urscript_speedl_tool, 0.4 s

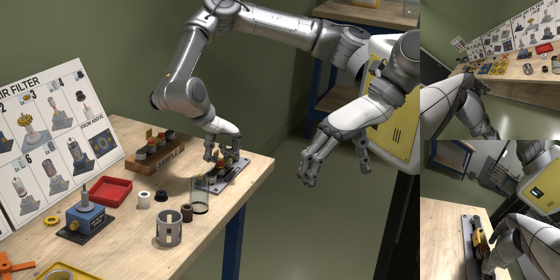R 67 689 1287, 0 100 0, 93 0 37, 7, tips 17 34 122, 18 68 124, 7 47 80, -11 44 71. L 250 469 863, 0 100 0, 94 0 35, 104, tips 9 10 133, 25 -112 135, 6 -113 135, -11 -113 131. Base. Camera 745, 2 44 90, 100 -6 0

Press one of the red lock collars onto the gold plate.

speedl(in_tool([-0.002, -0.002, 0.019, 0.00, 0.00, 0.00]), a=5) # right
rq_move(231) # right
set_thumb([0.000, 0.000, 0.000]) # right
set_index([0.000, 0.000, 0.000]) # right
set_middle([0.000, 0.000, 0.000]) # right
set_ring([0.000, 0.000, 0.000]) # right
speedl(in_tool([0.000, 0.000, 0.000, 0.00, 0.00, 0.00]), a=5) # left
rq_move(0) # left
set_thumb([0.000, 0.000, 0.000]) # left
set_index([0.000, 0.000, 0.000]) # left
set_middle([0.000, 0.000, 0.000]) # left
set_ring([0.000, 0.000, 0.000]) # left
set_base([0.000, 0.000, 0.000])
